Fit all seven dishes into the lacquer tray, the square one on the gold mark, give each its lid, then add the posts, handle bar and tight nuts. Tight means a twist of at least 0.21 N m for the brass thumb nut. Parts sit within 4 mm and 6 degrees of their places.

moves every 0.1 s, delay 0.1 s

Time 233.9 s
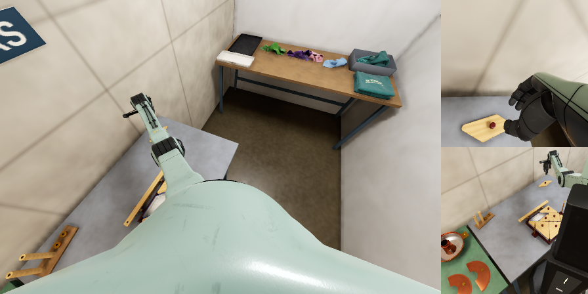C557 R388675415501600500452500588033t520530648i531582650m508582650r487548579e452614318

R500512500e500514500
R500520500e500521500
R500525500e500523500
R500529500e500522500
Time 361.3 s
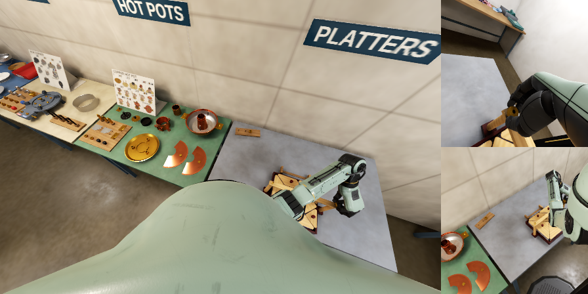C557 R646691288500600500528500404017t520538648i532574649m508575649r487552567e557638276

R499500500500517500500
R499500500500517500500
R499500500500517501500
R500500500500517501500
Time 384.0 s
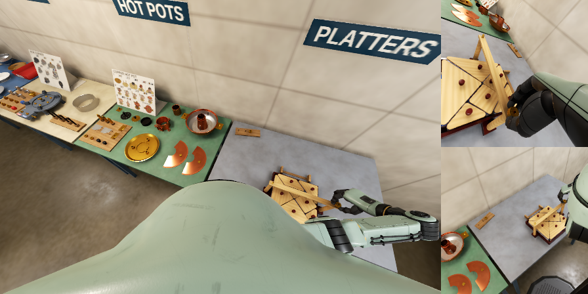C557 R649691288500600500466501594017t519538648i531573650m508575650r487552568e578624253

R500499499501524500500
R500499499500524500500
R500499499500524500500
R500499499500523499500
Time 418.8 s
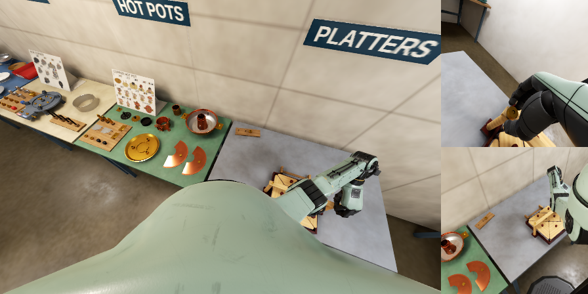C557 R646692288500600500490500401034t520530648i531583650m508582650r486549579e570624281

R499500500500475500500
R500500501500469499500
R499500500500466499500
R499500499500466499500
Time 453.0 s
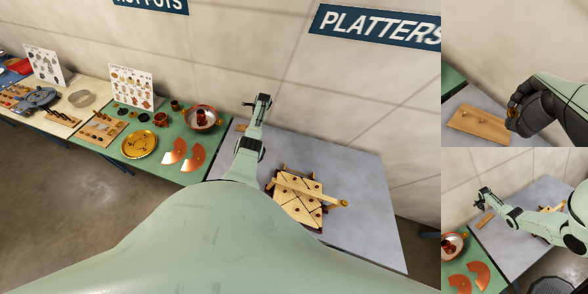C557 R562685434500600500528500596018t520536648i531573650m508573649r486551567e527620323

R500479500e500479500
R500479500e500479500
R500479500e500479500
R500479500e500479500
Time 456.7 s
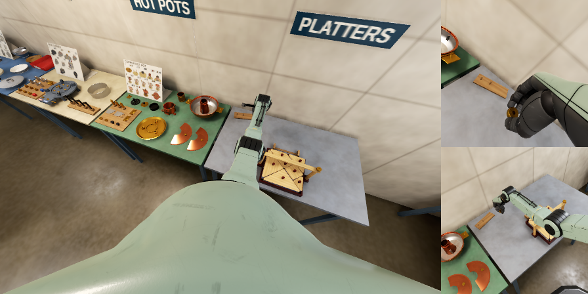C557 R562687434500600500528500596018t520536648i531573649m508573649r486551567e527619323

R500499497500497500500
R501500494500494500500
R502501491500492500500
R504501486500489500500
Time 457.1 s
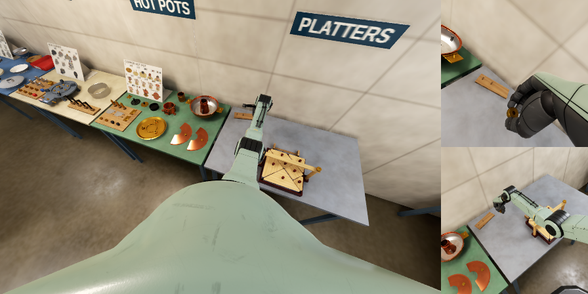C557 R562687433500600500525500597018t519536649i531573649m508573649r486551567e528621322

R505500482500486500500
R504500480500484501500
R504499479500483501500
R503500479500482501500
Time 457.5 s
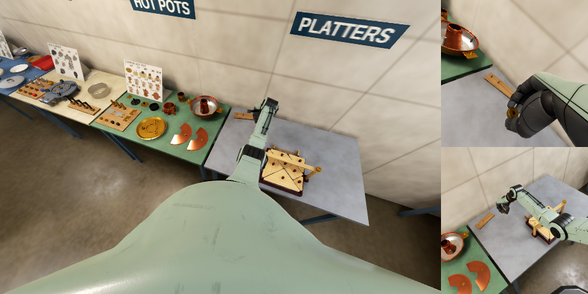C557 R563687426501600500504500600018t519536649i531573649m508573649r486551567e531626317

R504501480500482500500
R504501480499482500500
R504499481499483501500
R504499481499483501500
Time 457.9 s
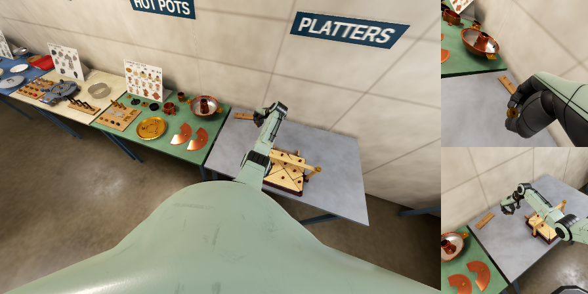C557 R565687417501600500477500597018t519536649i531573649m508573649r486551567e535629312

R505500480500482501500
R505500480500482501500
R504501480499482500500
R504501480499483500500
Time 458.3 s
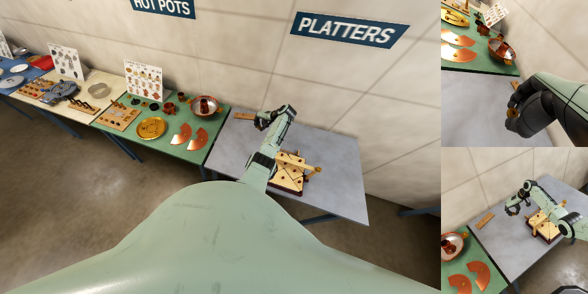C557 R567687409500600501452499588018t519536649i531573649m508573649r486551567e539628310

R503501480499483501500
R504501480499482501500
R504501480499482500500
R504501480499483500500
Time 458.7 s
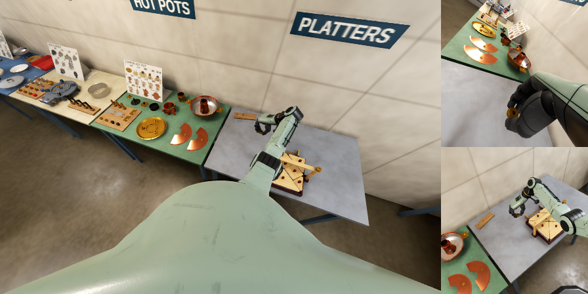C557 R568688401500600501430500572018t519536649i531573649m508573649r486551567e543626310

R504501480499483500500
R504500480499482500500
R504500481499482500500
R504500481499483500500
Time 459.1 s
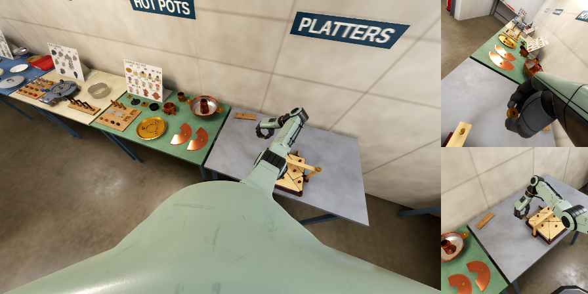C557 R569688392501600501414500550018t519536649i531573649m508573649r486551567e547623310

R504500479499483501500
R504501479499483501500
R504502479499482500500t502515496m500492496
R504504480499483500500
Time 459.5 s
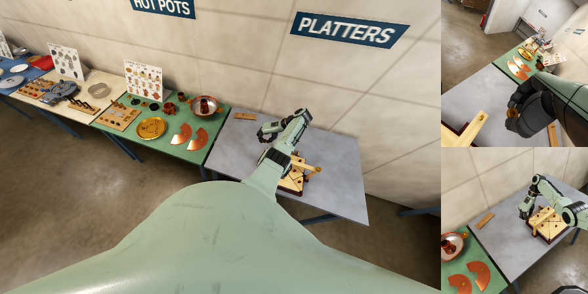C557 R571689384500600501403500526018t519536649i531573649m508573649r486551567e550620310

R503505480499484500500
R503506481499486500500
R503507484500489500500
R502506489500492500500
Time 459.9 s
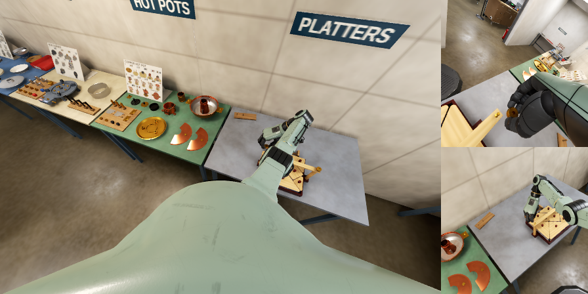C557 R572691375500600501400500502018t520536649i531573649m508573649r486551567e551619310

R501504492499494500500
R500501496
hold
hold
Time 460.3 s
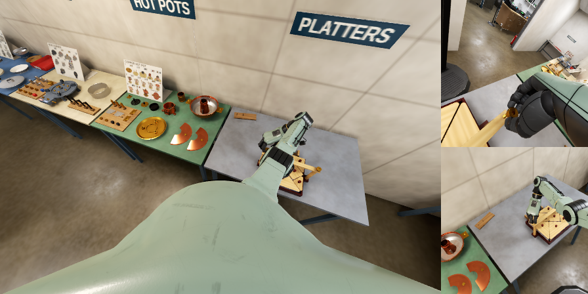C557 R573693371500600500400500493018t520536649i531573649m508573649r486551567e551619310

R500500499
hold
hold
hold
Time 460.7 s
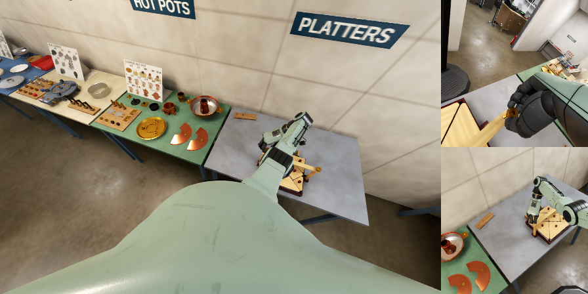C557 R573693371500600500400500493018t520536649i531573649m508573649r486551567e551620310

R499501500
R499503500
R499504500
R499503500
hold
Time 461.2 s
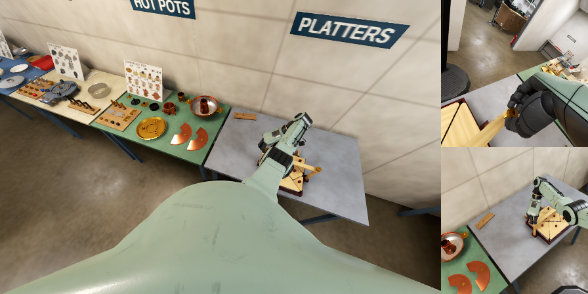C557 R572694371500600500400500493018t520536649i531573649m508573649r486551567e551619310

hold
hold
R499501499
R499503499
hold
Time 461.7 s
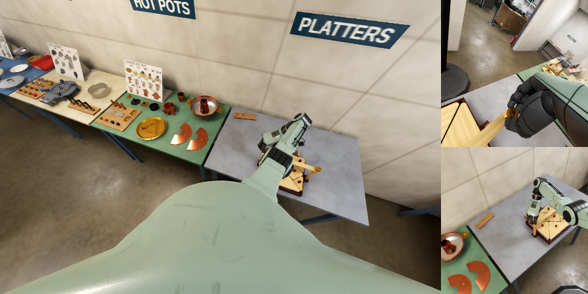C557 R572695371500600500400500493018t520536649i531573649m508573649r486551567e551620310

hold
hold
R500501500
R500503500e499505500
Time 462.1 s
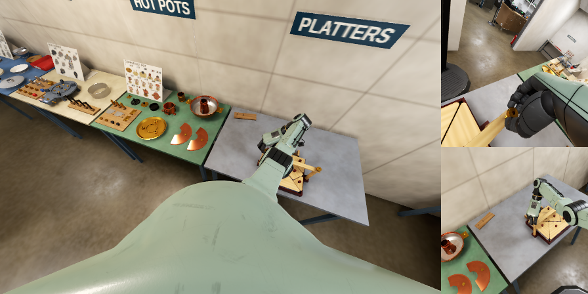C557 R572695371500600500400500493018t520536649i531573649m508573649r486551567e551620310

R500504500e499507499
R500503500
hold
hold
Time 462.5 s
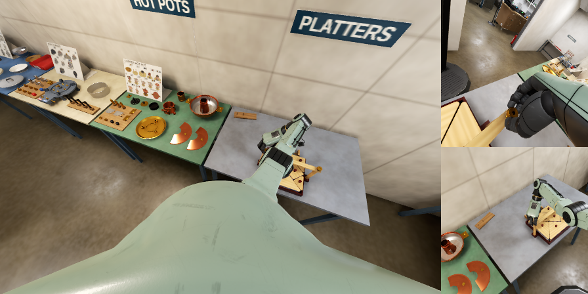C557 R572695371500600500400500493018t520536649i531573649m508573649r486551567e551620310

Rt500515496m500493497
hold
hold
R500503500
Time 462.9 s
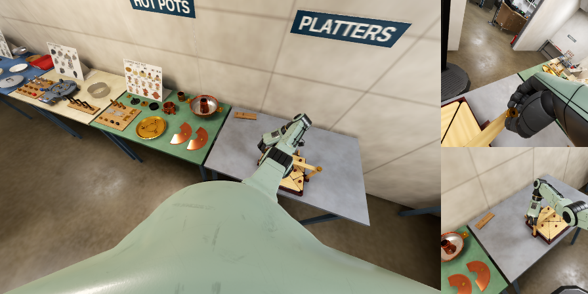C557 R572695371500600500400500493018t520536649i531573649m508573649r486551567e551620310

R500506500e499508499
R500506500e498510499
Re499506499
hold
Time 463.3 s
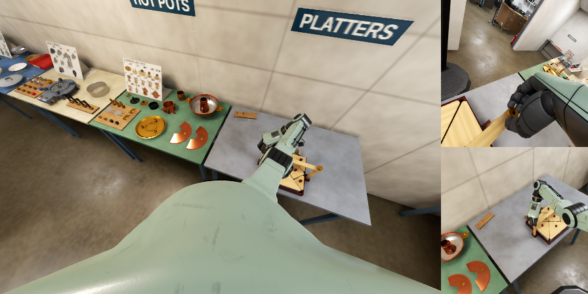C557 R572695371500600500400500493018t520536649i531573649m508573649r486551567e551620310

hold
hold
R500501500
R500502500
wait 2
R500502500500505500500
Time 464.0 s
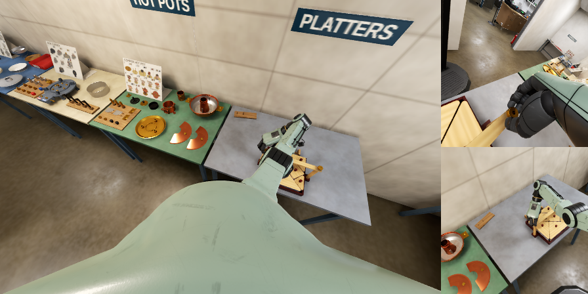C557 R572695371500600500400500493018t520536649i531573649m508573649r486551567e551620310

R500502500500511500500
R501502500500518500500
R501502500500523500500
R500502500500525500500
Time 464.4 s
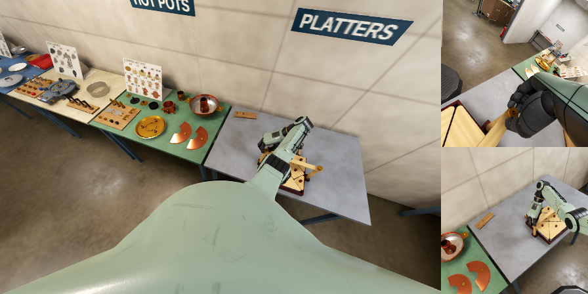C557 R572695371500600500400500508018t519536649i531573649m509573649r486551567e550625306

R500503500500526500500
R500502500500526500500
R500502500500526500500
R500502500501525500500
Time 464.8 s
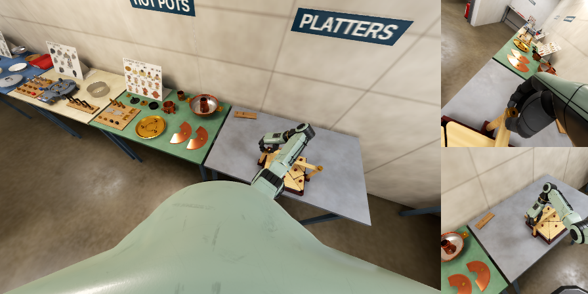C557 R573695371500600500413500549018t519536649i531573649m509573649r486551567e545636296

R500501499501525500500
R500502499500526500500
R500502500500526500500
R500502499500526500500
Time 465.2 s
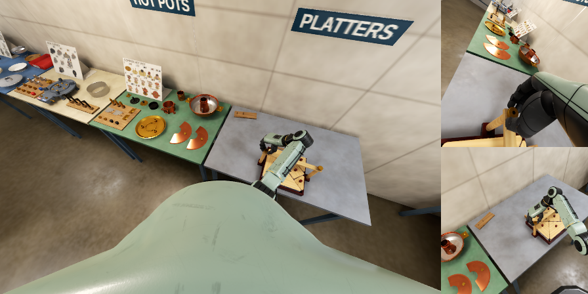C557 R573695370500600500438500578018t519536648i531573649m509573649r486551567e538645287

R500502499500525500500
R499502500500525499500
R499502500500526499500
R500501499500526500500t503515496
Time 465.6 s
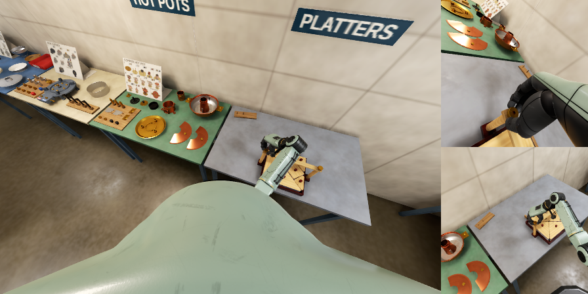C557 R573695370501600500471500596018t519536649i531573649m509573649r486551567e530651279

R499501499500525500500
R499502499500525500500
R499501499500525500500
R499501499500520499500
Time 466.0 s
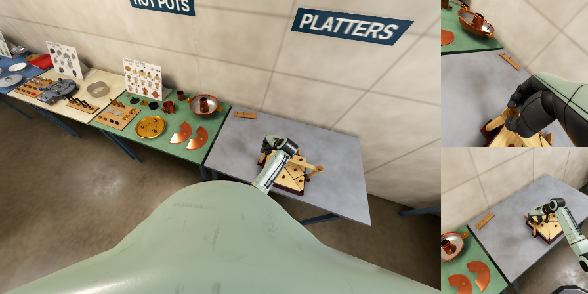C557 R573695369500600500509500600018t519536649i531573649m509574649r486551567e522655273

R499502499500515499500
R499501499500508500500
hold
hold
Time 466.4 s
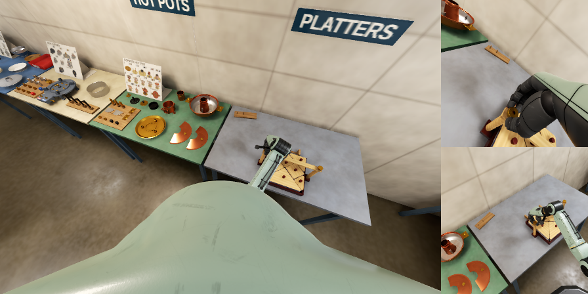C557 R573695369500600500527500596018t519536648i531573649m509574649r486551567e519657271

R499502499500506500500
R499502499500512500500
R499501499500518500500
R499502499499523500500
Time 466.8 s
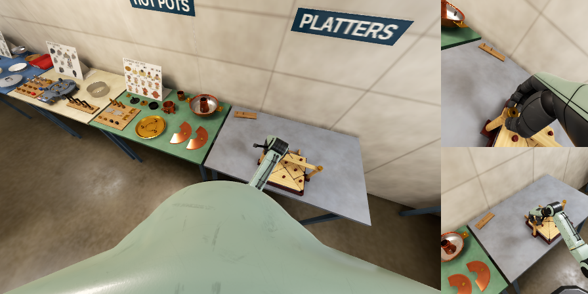C557 R573695369500600500538500592018t519536648i531573649m509574649r486551567e517657270

R499502500499525500500
R499501500500525500500
R499501500500525500500
R498502500500526499500
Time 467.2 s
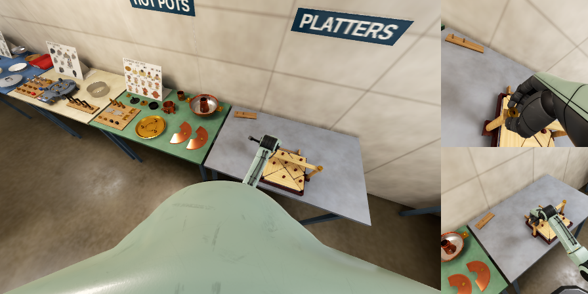C557 R573695368500600500569500572018t519536648i531573649m509574649r486551567e514657271

R499502500499526499500
R499502500499525500500
R499502500500525500500
R499501500500525500500
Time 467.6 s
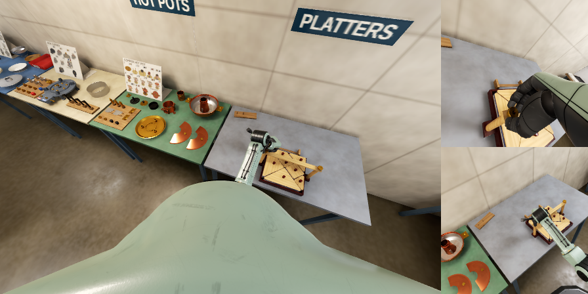C557 R572696368500600500591500541018t519536648i531573649m509573649r486551567e513656275

R499501500499526500500
R499501501499526500500
R499501501499525500500
R499501500500525500500
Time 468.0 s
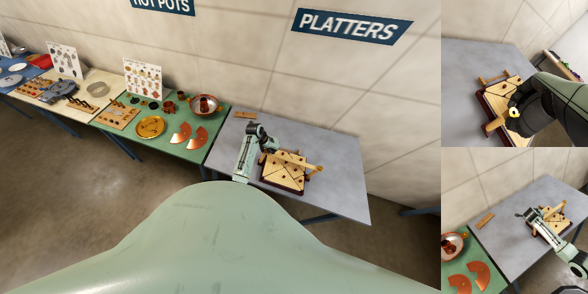C557 R572695368500600500600500504018t519536648i531573649m509573649r486551567e513654283

R499501500500525500500
R499501501499525501500
R499501501499526501500
R499501501499525500500
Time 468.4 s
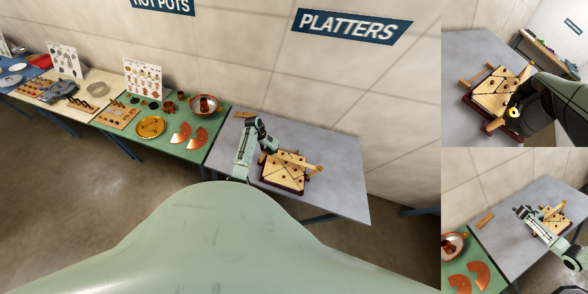C557 R571696368500600500594500466018t520536648i531573649m509573649r486551567e515648293

R498501501500520500500
R498501501500514500500
R499500500500507501500
hold
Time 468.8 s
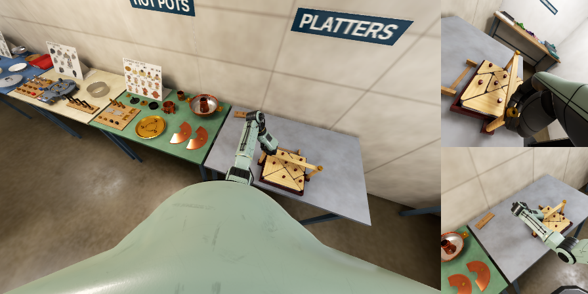C557 R571695368501600500581500442018t520536648i531573649m509574649r486551567e517643302

hold
Rt503513497m499493498
Rt503510498i499493498m499494498
Rt502509499i499494499m499495499
